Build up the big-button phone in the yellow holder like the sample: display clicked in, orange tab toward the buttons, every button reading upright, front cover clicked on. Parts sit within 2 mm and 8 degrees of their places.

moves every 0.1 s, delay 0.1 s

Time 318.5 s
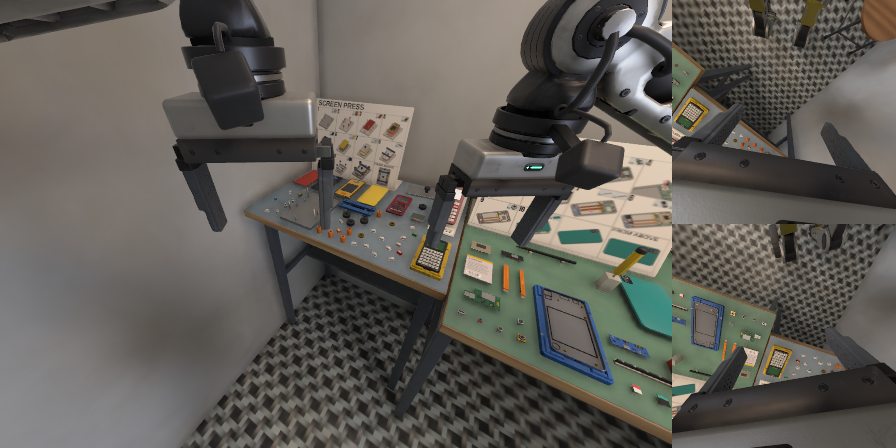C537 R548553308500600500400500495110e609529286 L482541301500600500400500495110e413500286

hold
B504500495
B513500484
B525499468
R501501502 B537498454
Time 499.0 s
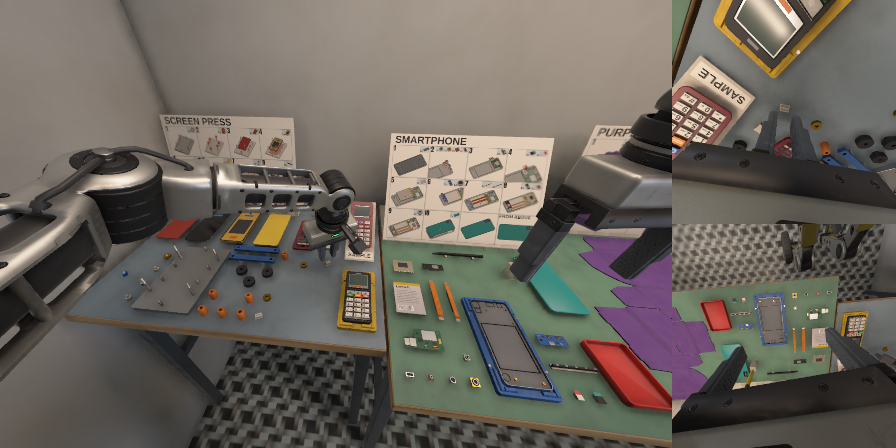C537 R568552294500600500400500495110e625527262 L493605352490597521411500455020e441532303

L500503500
hold
L500500499
hold
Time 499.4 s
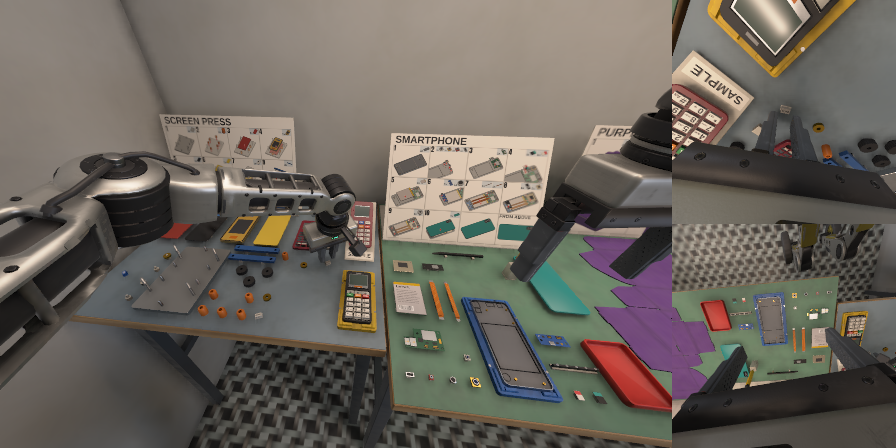C537 R568551294500600500400500495110e625527262 L493607353489597522411500454020e441533303

hold
hold
L501504500
L501507499
L501507499
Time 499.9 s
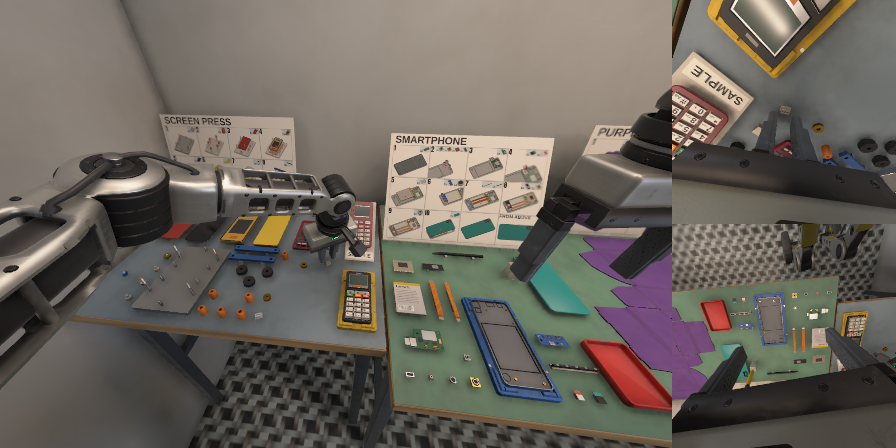C537 R568551294500600500400500495110e625527262 L493608353489597522411500454020e442534303

L500505500
hold
L499501500
hold
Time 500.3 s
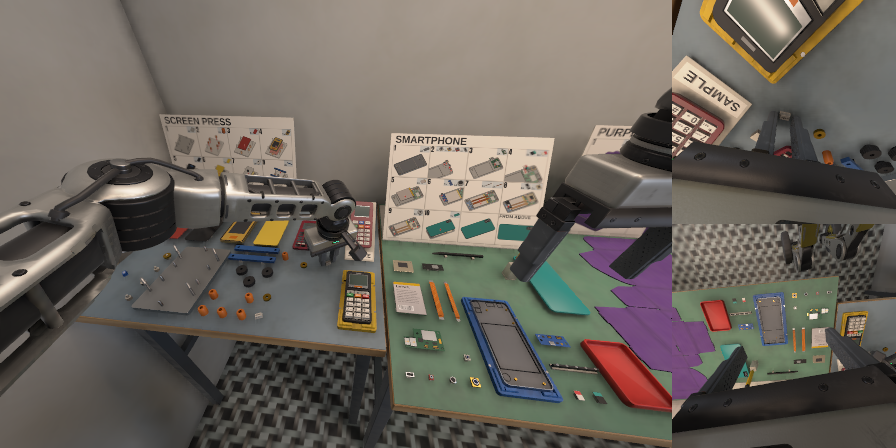C537 R568552294500600500400500495110e625527262 L493609353489597521411500454020e442535303

hold
hold
L500500500500500500492
hold
L500500500500500500495
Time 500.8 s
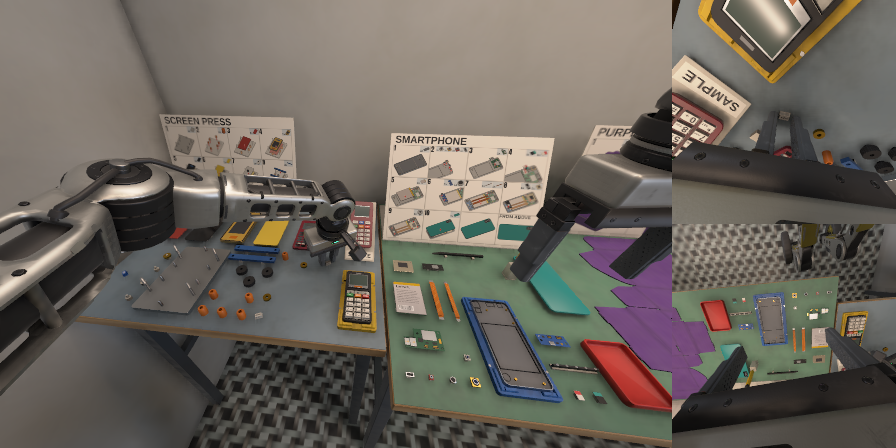C537 R568552294500600500400500495110e625527262 L493609353489597522411500454013e442535303

hold
L500500500500500500495
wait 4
L500499500
L501493499
L502483498
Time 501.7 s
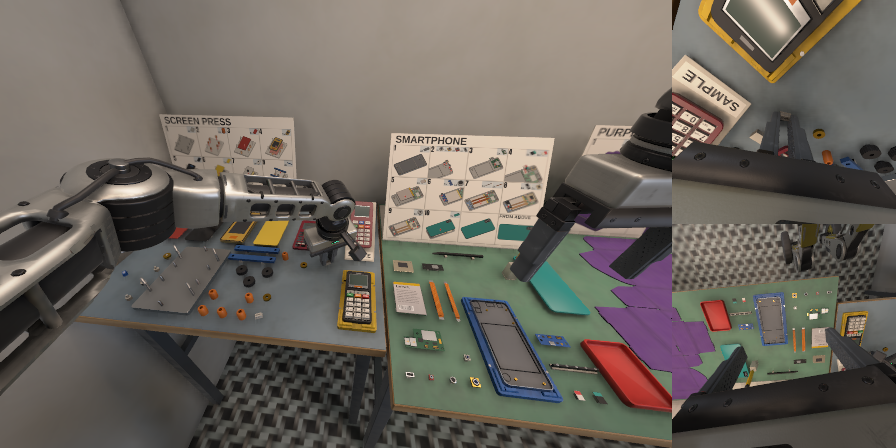C537 R568552294500600500400500495110e625527262 L493609352489597521411500454012e442535303

L510478488498507498500
L525479471494520492500
L535486460491528489500
L537496458490528489500e497503500
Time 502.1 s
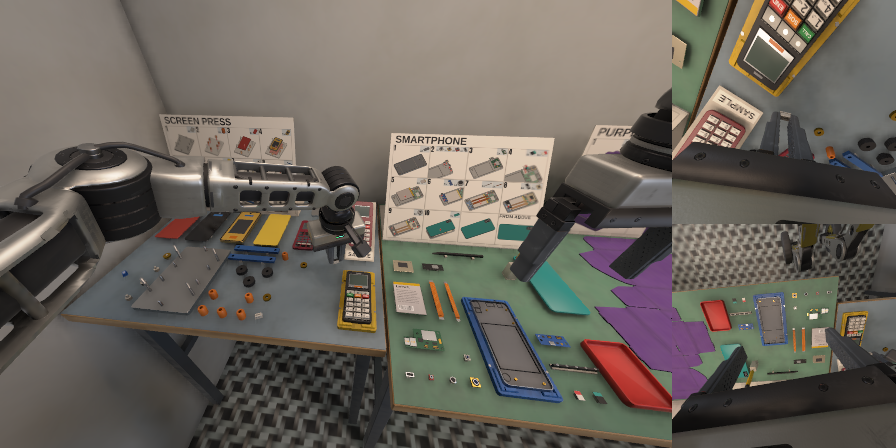C537 R568551294500600500400500495110e625527262 L503600342503599516403507478012e438531302

L534502462490525491500
L528502468491520493500
L519503477494514496500
L510504488497508498500
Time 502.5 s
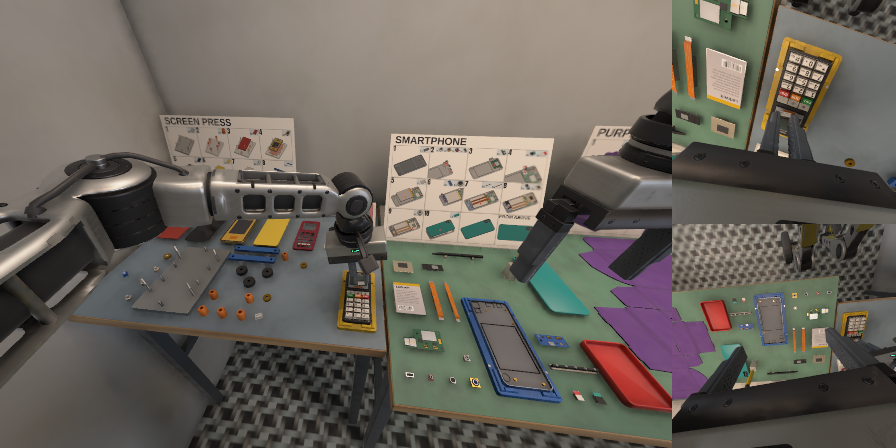C537 R568552294500600500400500495110e625527262 L515601328516599500402516506012e440535302

L504504495498503499500
L501503498
hold
L500501500
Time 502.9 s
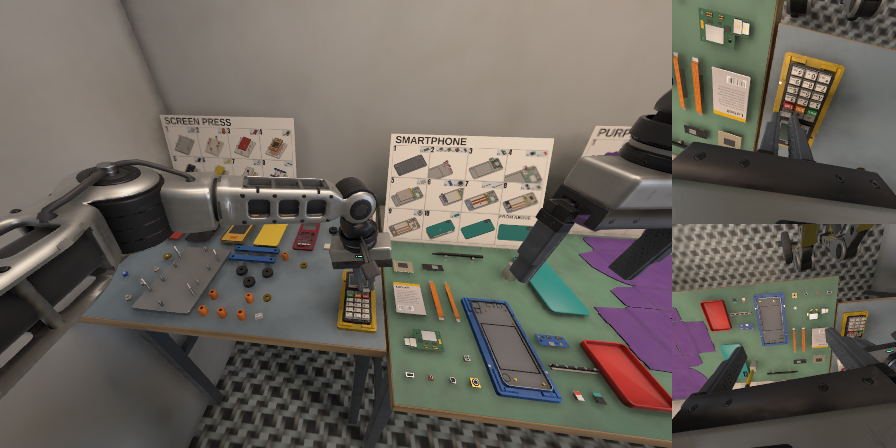C537 R568552294500600500400500495110e625527262 L516602327517598498402517509012e440536303

hold
hold
hold
L500502500
L500505500
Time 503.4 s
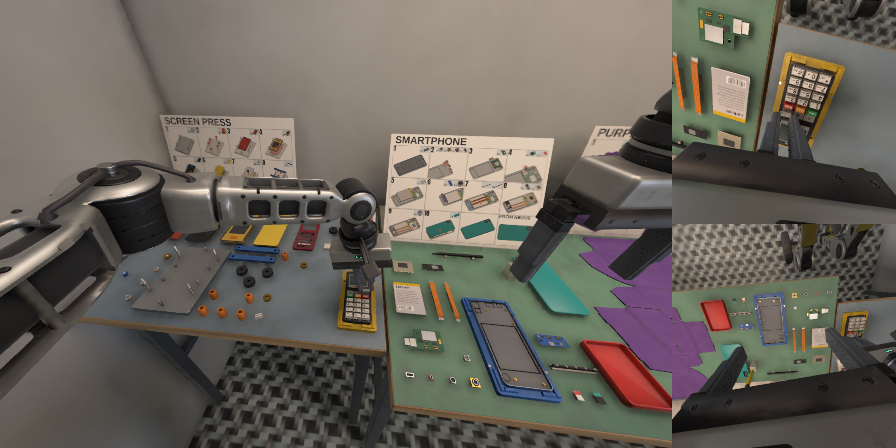C537 R568552294500600500400500495110e625527262 L516603327517599498402517509012e440536303

L500505500
L500504500
L500503500
L500502500
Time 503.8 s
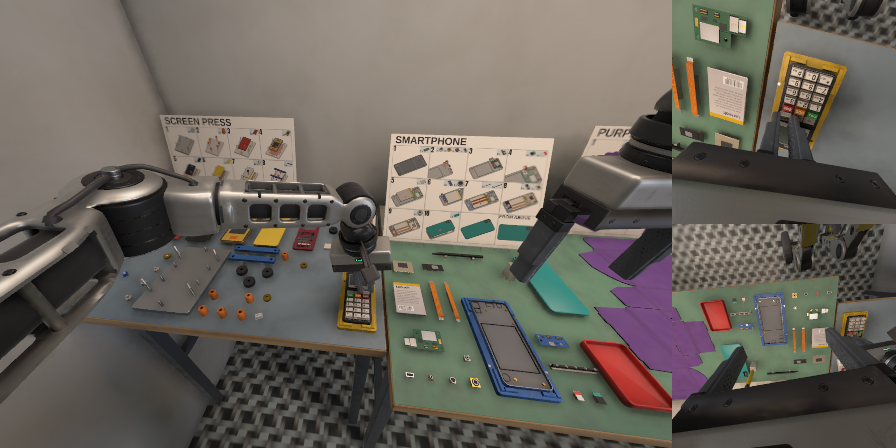C537 R568552294500600500400500495110e625527262 L516605327517599498402517509012e440537303

hold
L499501501
L498501502
hold
L498500501
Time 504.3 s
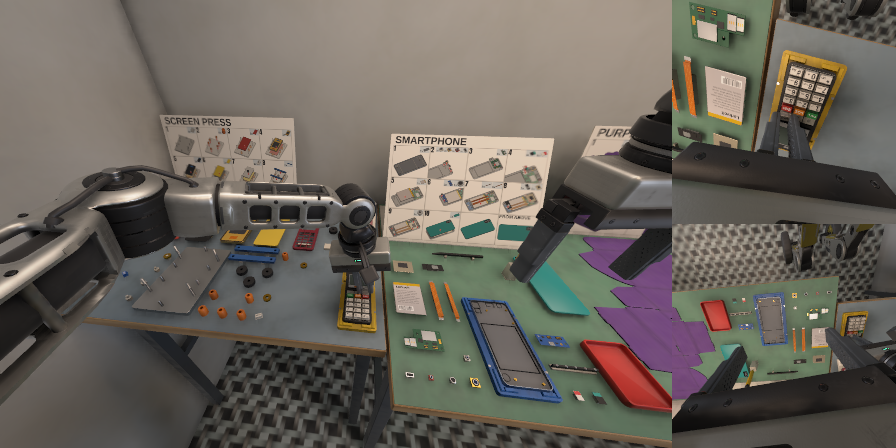C537 R568552294500600500400500495110e625527262 L516605327517598498402517509012e440538302

L499500501
hold
L499500502
hold
hold
L500500500500500500500
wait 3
L500500500500500500515
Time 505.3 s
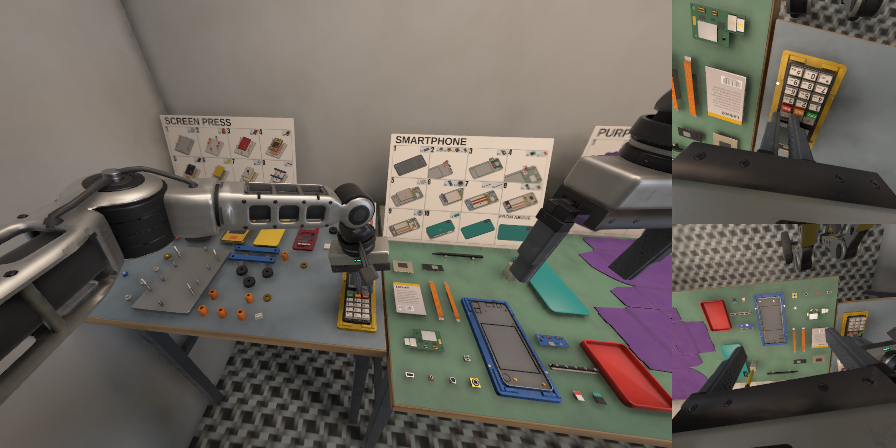C537 R568552294500600500400500495110e625527262 L516605327518598498402518509012e440538302

L500500500500500500507
hold
hold
hold
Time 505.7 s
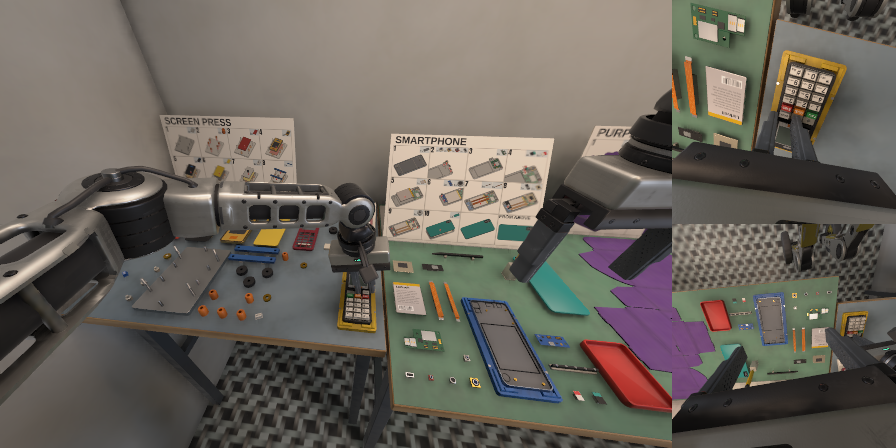C537 R568552294500600500400500495110e625527262 L516605327518598498402518509019e440538302

L499500501
L499499501501500500500
L499497502
L499491500
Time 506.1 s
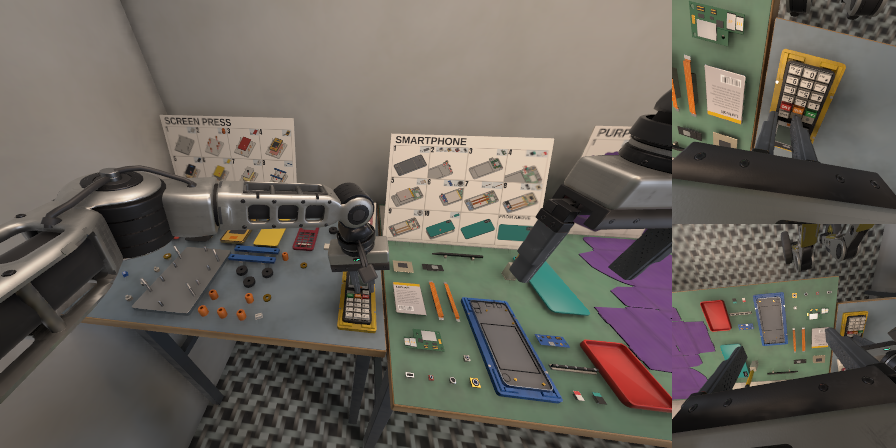C537 R568552294500600500400500495110e625527262 L515604328517598499402518509019e440537302

L497480499
L487474500501499501500
L466477504503494502500
L450484506504491502500e455484491
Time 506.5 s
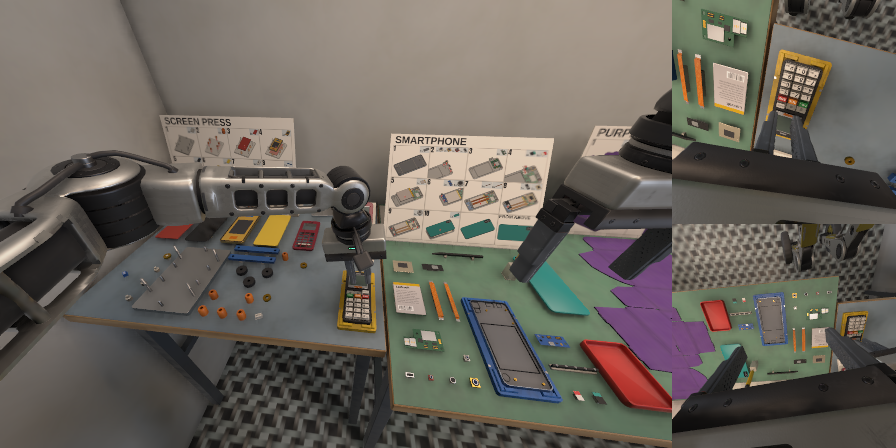C537 R567552294500600500400500495110e625527262 L511596328517599500402517507019e437534302

L441493508505490502500e449486486
L438498509505489502500
L437500509505489502500
L437501508505489503500
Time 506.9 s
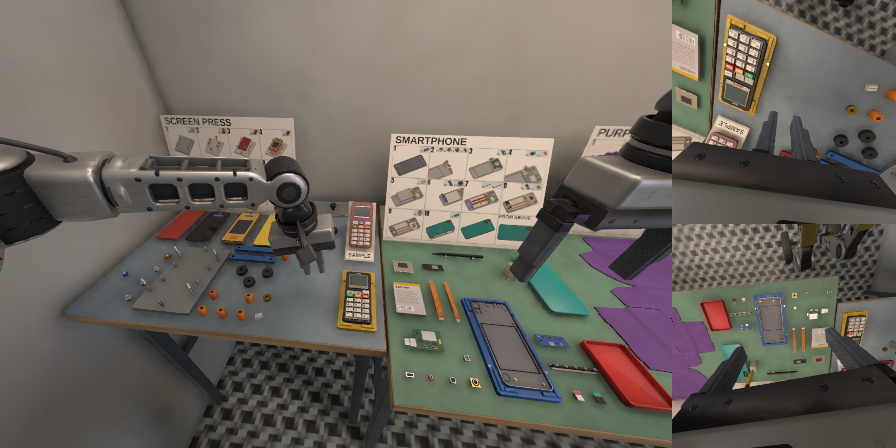C537 R568552294500600500400500495110e625527262 L482593331513598512401514491019e410528294

L436501507505489504500e458495473
L436500507505489504500
L437500508505489503500
L437501508504489504500
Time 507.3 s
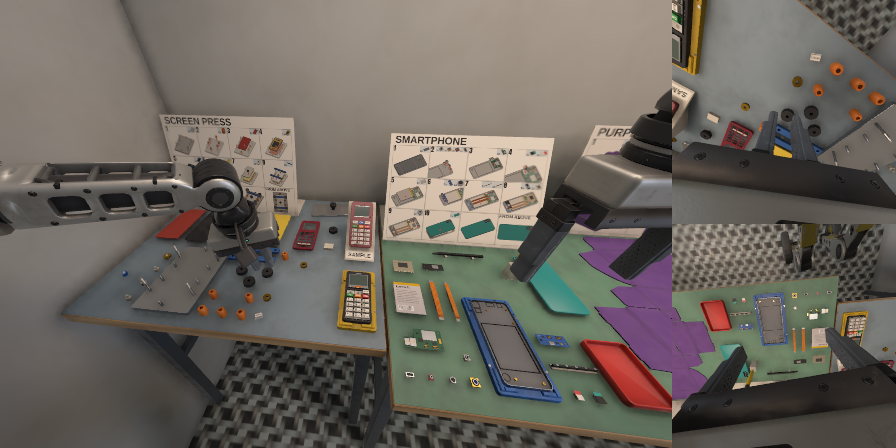C537 R568552294500600500400500495110e625527262 L454593334505598521404511475019e393528281

L438500506504489504500
L439498505504489504500e476499470
L438497505504488505500e480499472
L437498505504488505500e482502472
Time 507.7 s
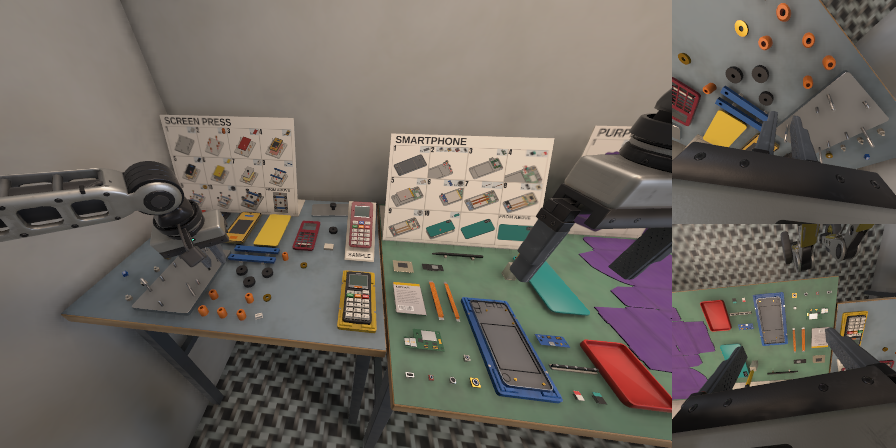C537 R568552294500600500400500495110e625527262 L426593336495596527409507459019e382528267

L436500506504489505500e484505473
L435500506504489505500e488503477
L435500507504488505500e490502479
L436500507504488505500e493502484
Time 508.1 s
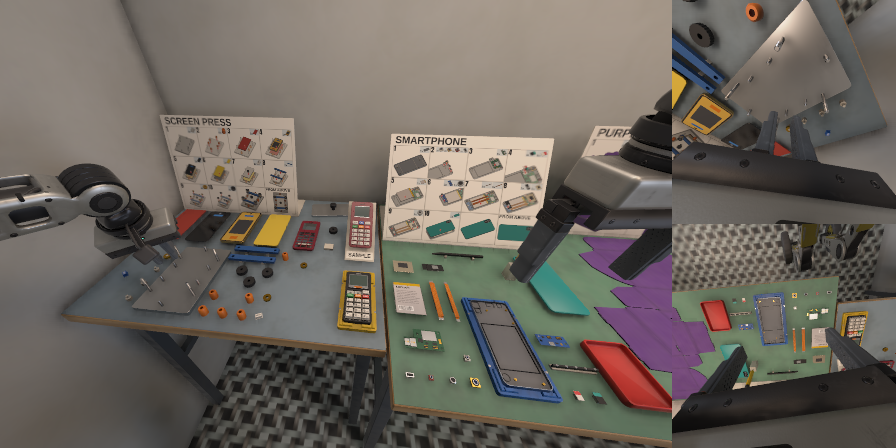C537 R568552294500600500400500495110e625527262 L398592338483594531417504444019e377530257

L437501507503489505500
L440502507503489505500
L446504507503490505500
L458510505502492504500
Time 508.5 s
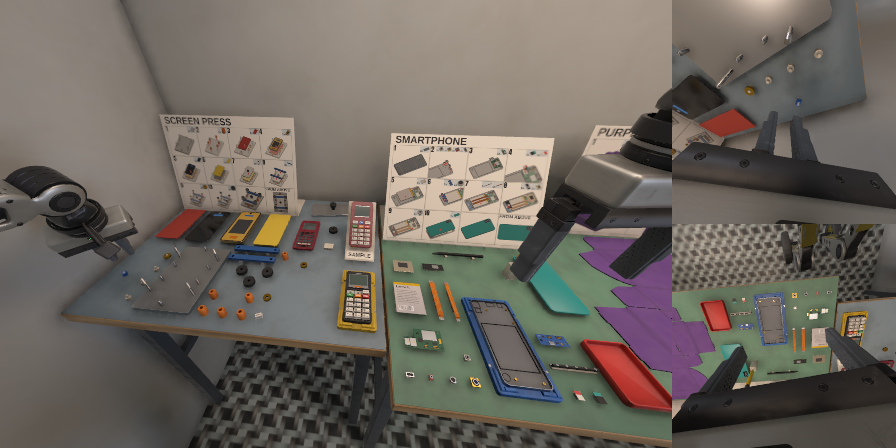C537 R568552294500600500400500495110e625527262 L371593341472591531427501432019e376531254

L477521502
L493526500
L501519500
L503510501
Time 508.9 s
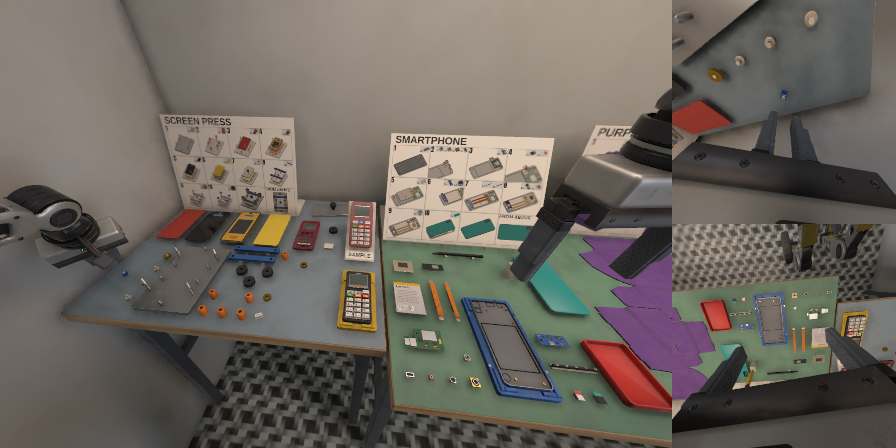C537 R568552294500600500400500495110e625527262 L365602341469590531430500429019e376534255

hold
hold
hold
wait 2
L501500500500499500495
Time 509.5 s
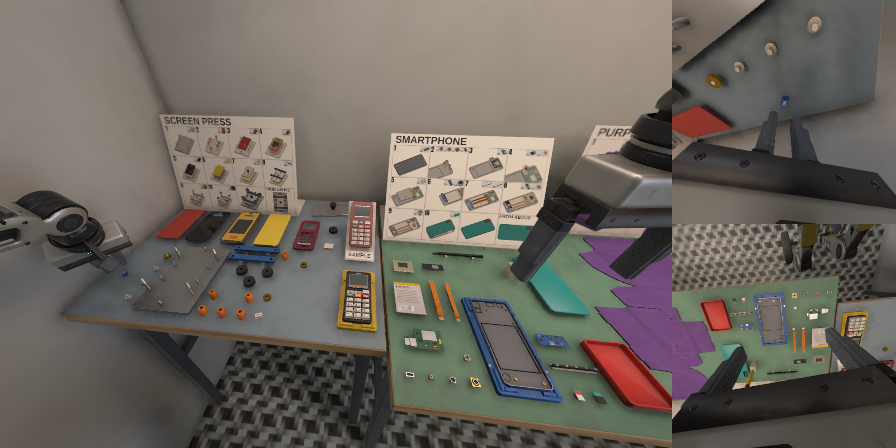C537 R568552294500600500400500495110e625527262 L366603342469590531429500429019e376534255

L503500500
L504501500
L503502499
L501504499
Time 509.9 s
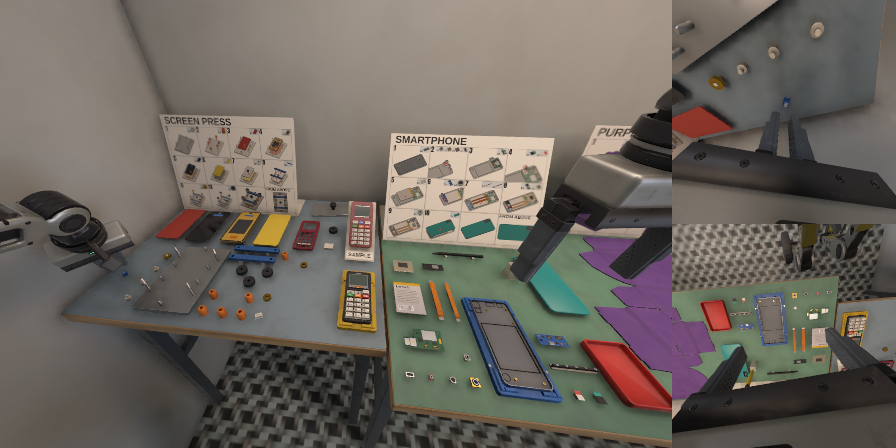C537 R568552294500600500400500495110e625527262 L367603341469590531430500429014e376534256

L500506500
L500506501
L500505500
L500505500
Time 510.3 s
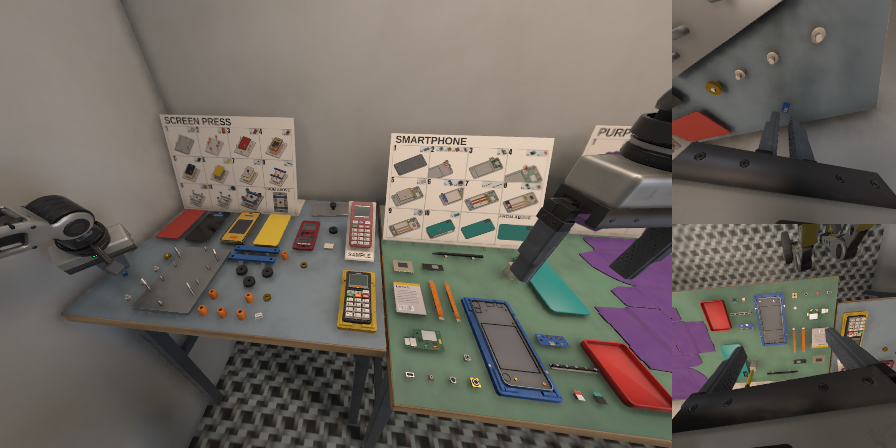C537 R568552294500600500400500495110e625527262 L367606341469590530430500429014e376535256

L500506500
L500506501
L500506500
L499505500
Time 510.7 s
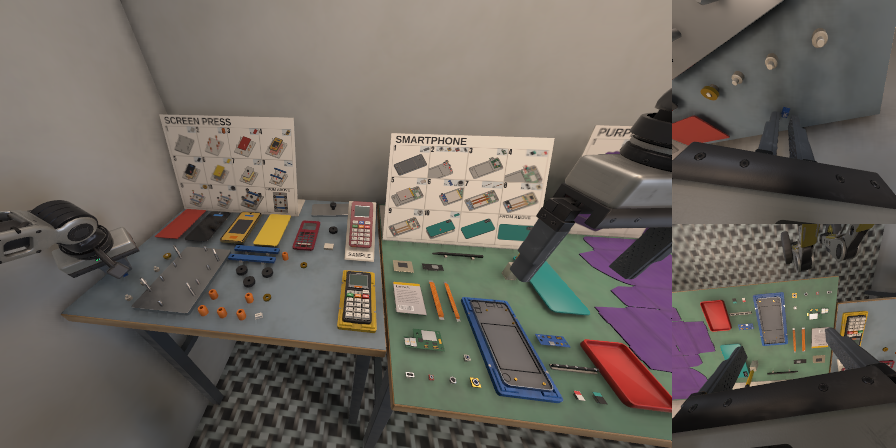C537 R568552294500600500400500495110e625527262 L367608341469590530430500429014e377536257

L499503501e500496502
L500501501e501496502
hold
hold
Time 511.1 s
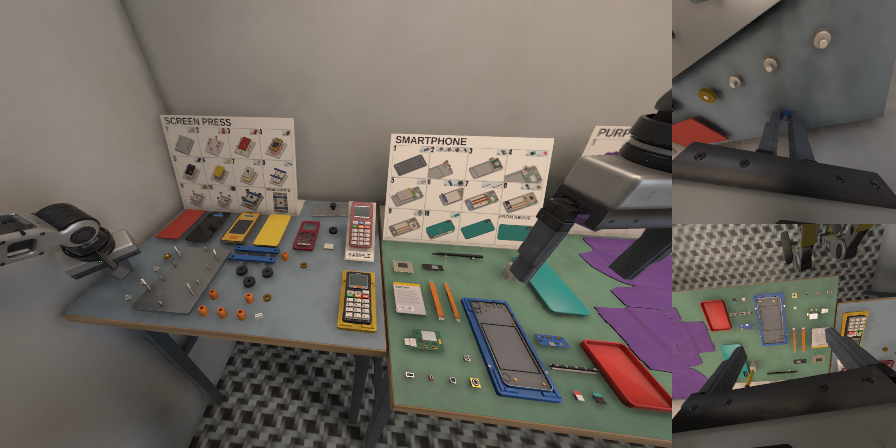C537 R567552294500600500400500495110e625527262 L367609342469590531430500429014e377535258

hold
L501500499
hold
L501500499
hold
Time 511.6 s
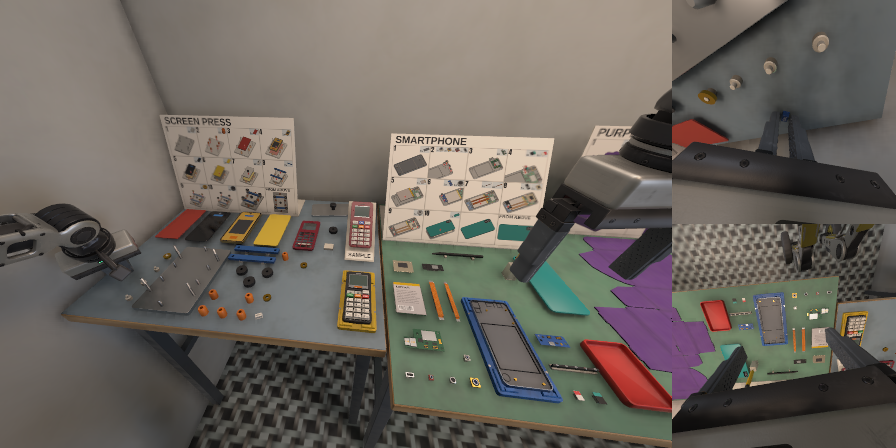C537 R568552294500600500400500495110e625527262 L367609341469590531430500429014e377535257

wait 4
L500499499
hold
hold
hold
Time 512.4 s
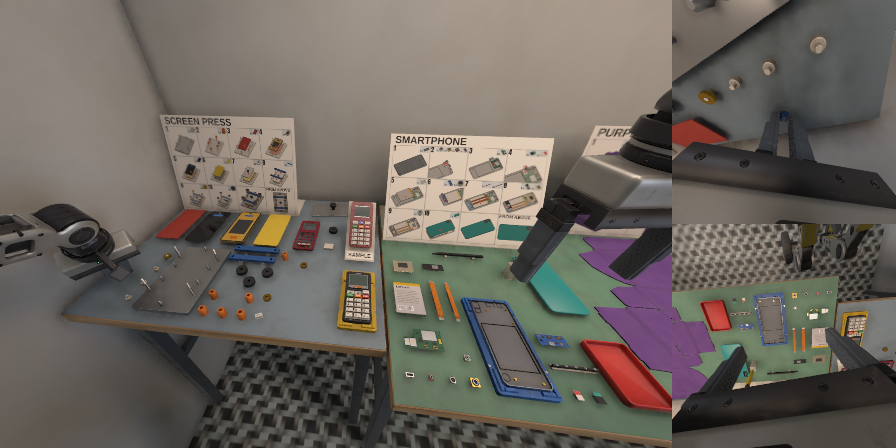C537 R568552294500600500400500495110e625527262 L367609341469590531430500429014e377535257

L499500500
hold
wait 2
L500500500500500500494
hold
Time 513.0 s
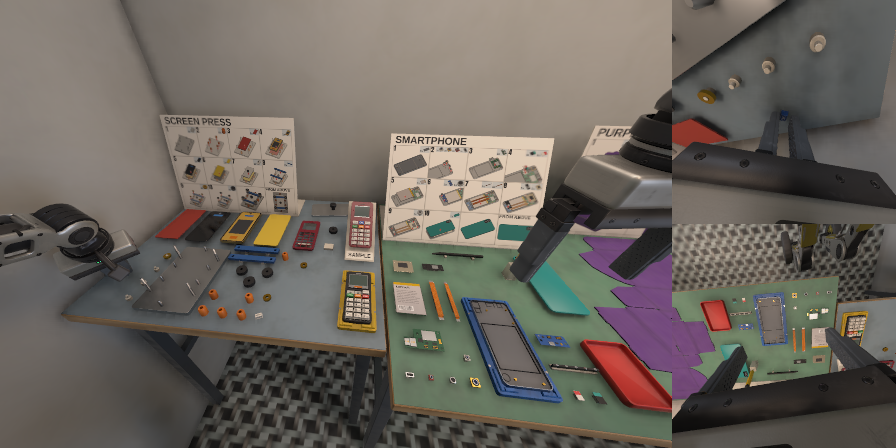C537 R568552294500600500400500495110e625527262 L367609341469590531430500429014e377535257

L500500500500500500497
hold
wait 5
L501499500
L500492500
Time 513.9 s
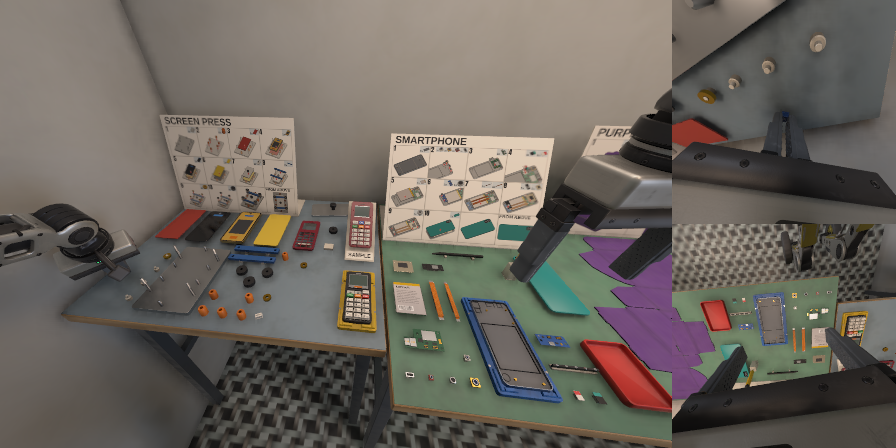C537 R568552294500600500400500495110e625527262 L367609341469590531430500429007e377535257

L499482500
L502471500
L508459500
L523463497
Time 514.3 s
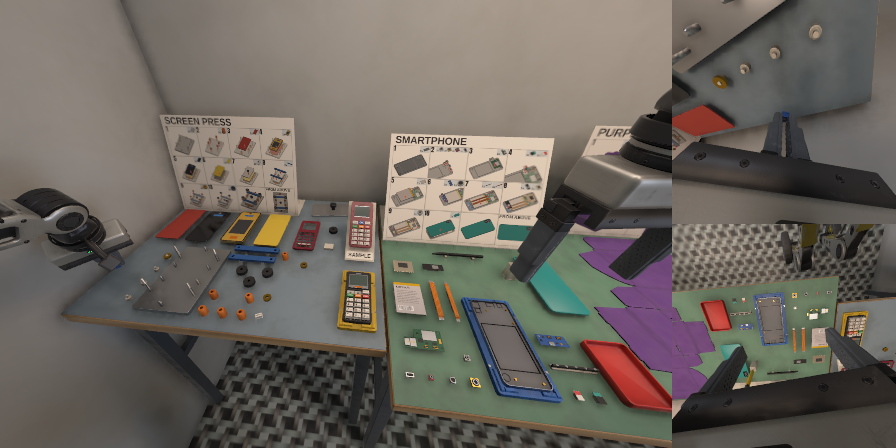C537 R568552294500600500400500495110e625527262 L368599341469590531430500429007e376533255

L545481494
L558496493e505493511
L562502494
L562503493
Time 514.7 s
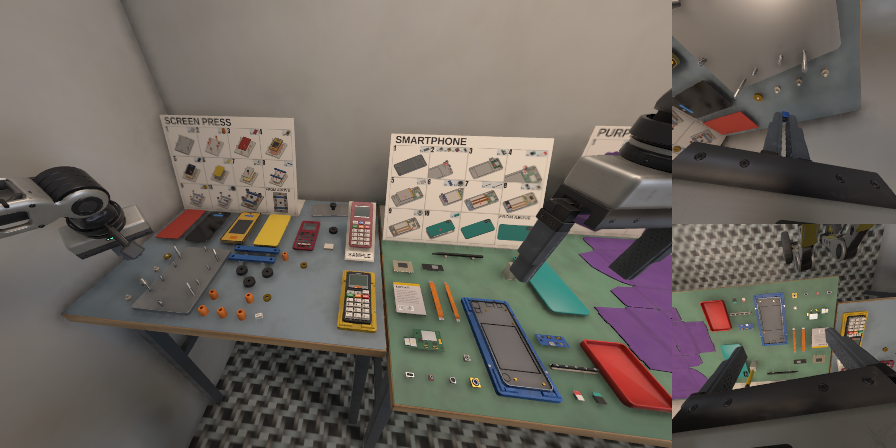C537 R568552294500600500400500495110e625527262 L388592339468590531430500429007e376530256

L563502490
L563500489
L563500490500501500500e520496531
L562501492e526494535
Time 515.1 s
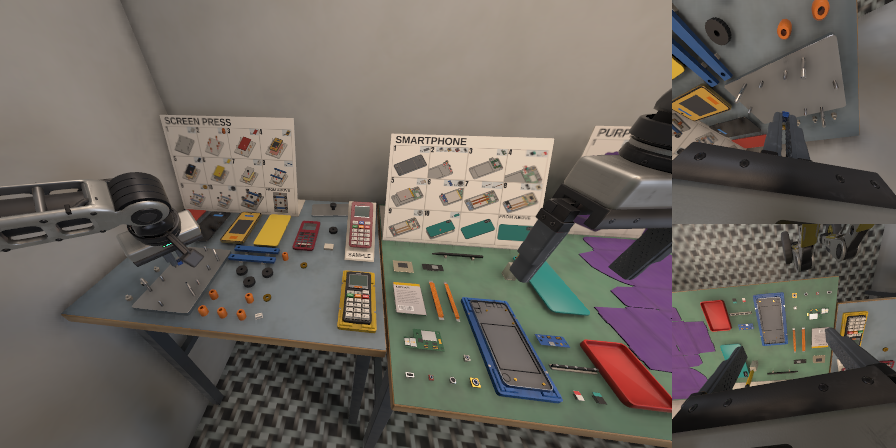C537 R568552294500600500400500495110e625527262 L419592335468590531430500429007e384529270

L560502493e529496535
L560502493e535498536
L561501492e539499535
L562499491e544498533
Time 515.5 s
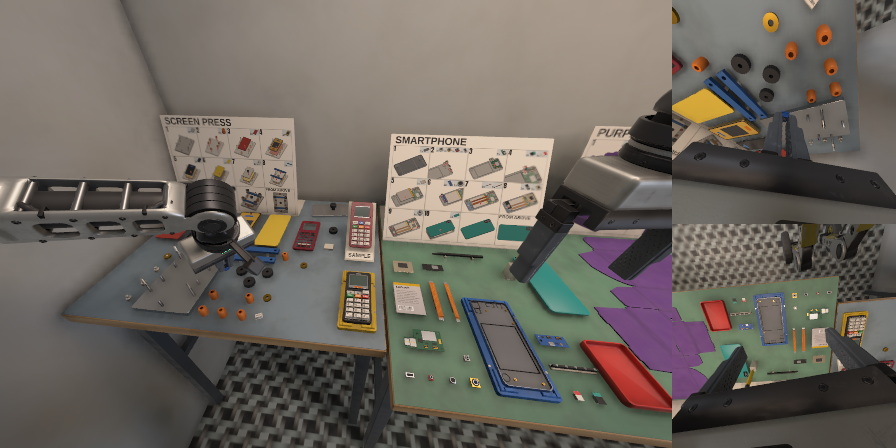C537 R568552294500600500400500495110e625527262 L442593332468590531430500429007e395528282

L562498492
L560499493
L559501494
L553507494500501499500e549507517
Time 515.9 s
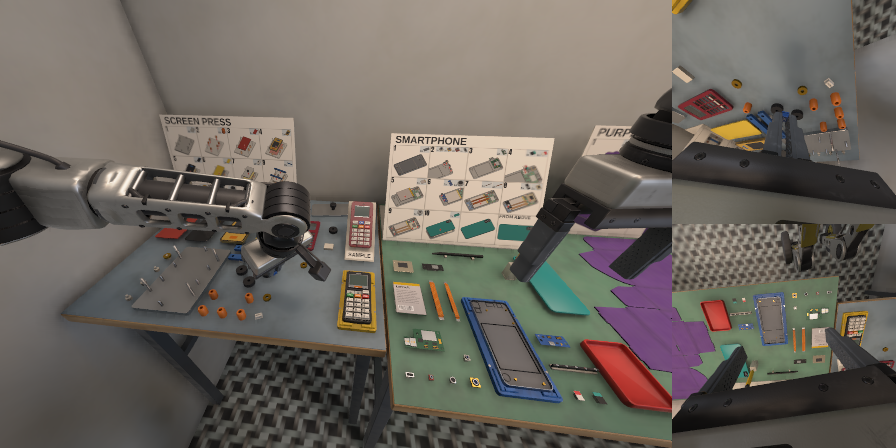C537 R568552294500600500400500495110e625527262 L472592329468590531430500429007e421528298

L546517494e544511512
L533526495e532514507
L518530497
L507526499
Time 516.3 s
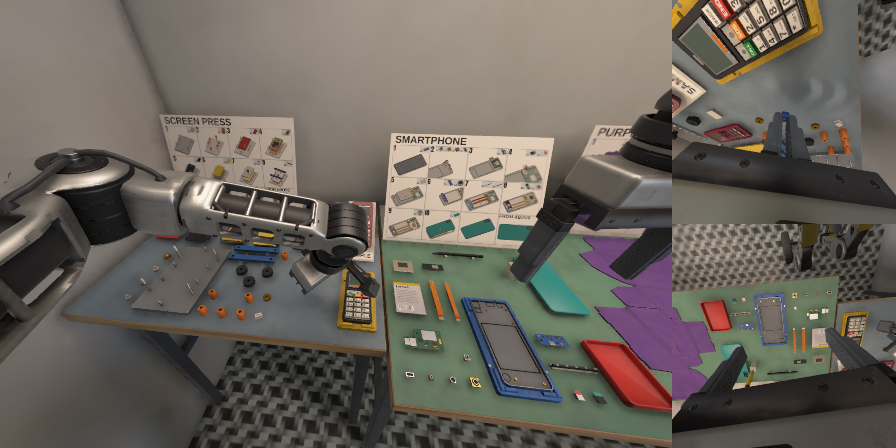C537 R567551294500600500400500495110e625526262 L487600327469590531429500429007e433532302

L502518499
L501510499
L500507500
L500505501
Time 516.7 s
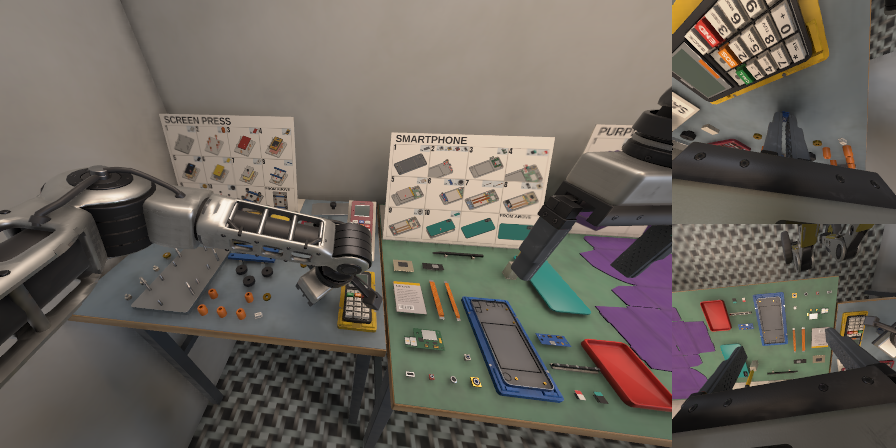C537 R567551294500600500400500495110e625526262 L488607327469590531429500430007e436537302

hold
L500501500
L500501500
hold
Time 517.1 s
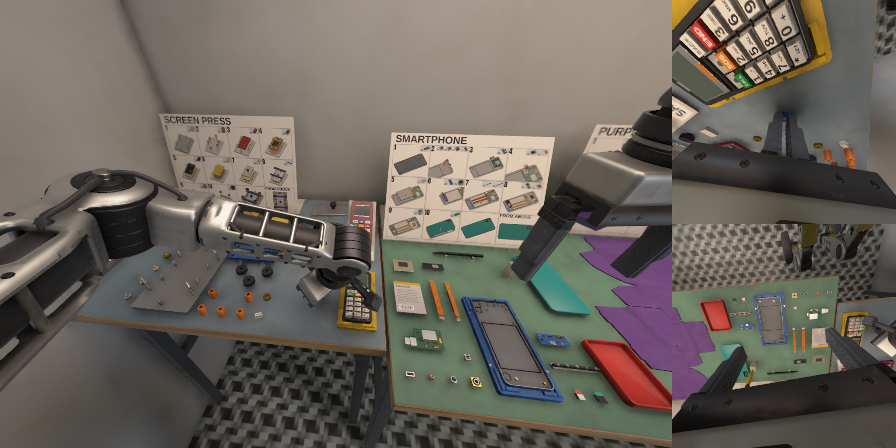C537 R568551294500600500400500495110e625526262 L488608327469590531429500430007e436538302

hold
L501500500
hold
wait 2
L500500500500500500514
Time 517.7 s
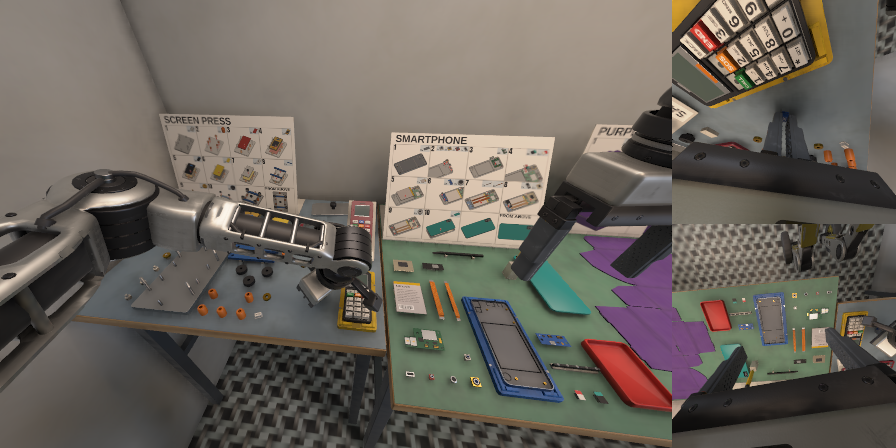C537 R568551294500600500400500495110e625526262 L488608327469590531429500430007e437538302

L500500500500500500512
hold
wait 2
L500499501
L500497501
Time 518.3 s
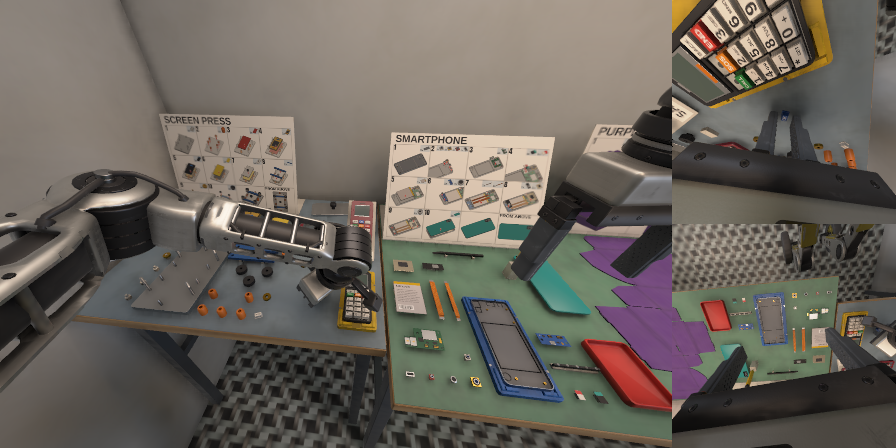C537 R568551294500600500400500495110e625526262 L488608327469590531429500430019e437538302

L500494501
L500488501500501500500
L500479502500503500500
L500480502498514499500
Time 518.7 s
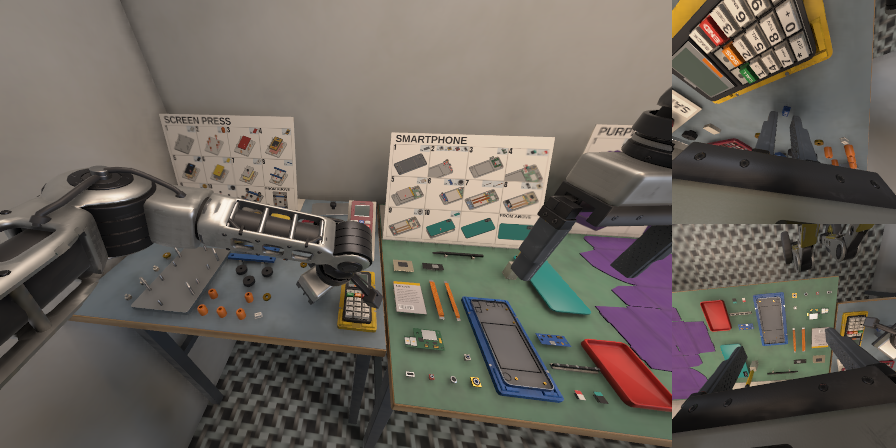C537 R568551294500600500400500495110e625526262 L488605327470590531429500430019e436536302

L501490502496532498500e476488496
L502498502495544498500e471490494
L502501501494547498500
L503501501493547499500
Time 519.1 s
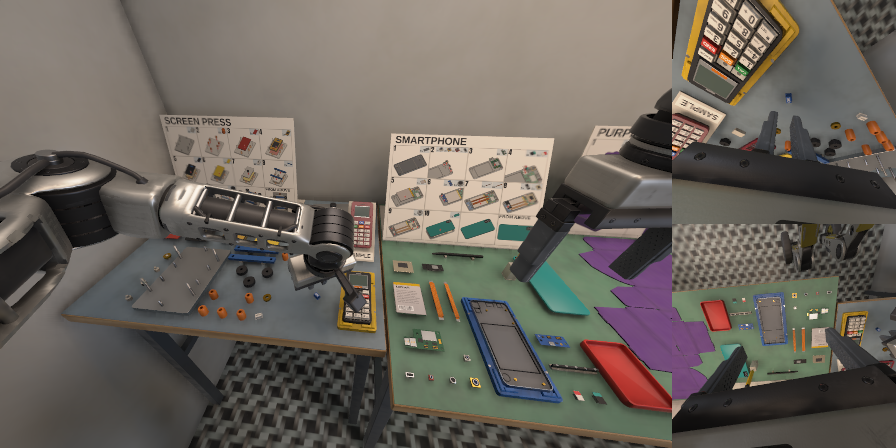C537 R568552294500600500400500495110e625527262 L489601328486592536406500465019e427532300

L502500500493548500500e474496491
L502500500494547501500
L501501499495545502500
L500505499496537503500
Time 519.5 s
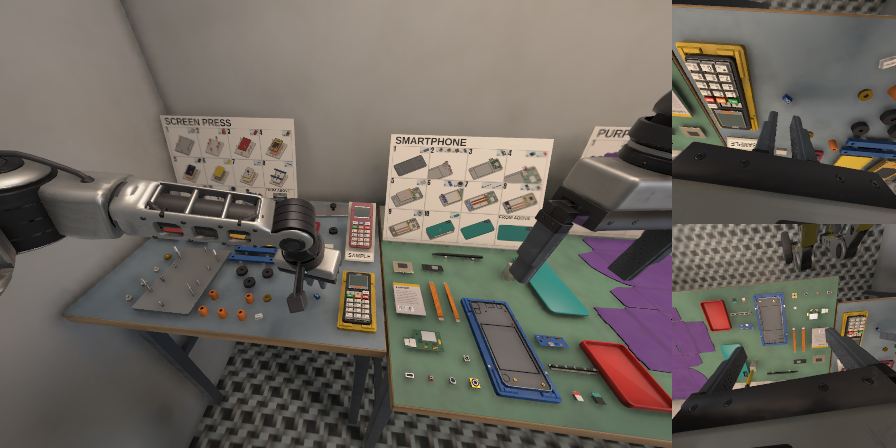C537 R568552294500600500400500495110e625527262 L490601329510596528406500535019e416531297

L499509499497526502500
L499511499498516501500
L499511500
L499509500
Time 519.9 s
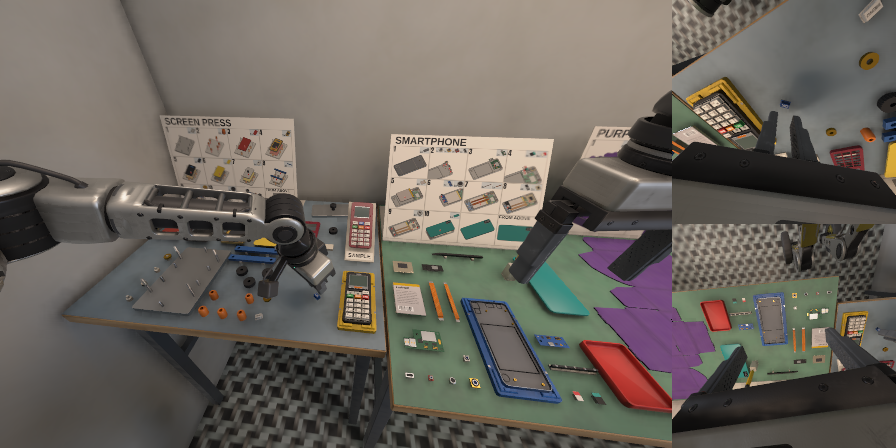C537 R568552294500600500400500495110e625527262 L490605328518597517430500571019e414534296

Le501498500
L500501499
hold
hold
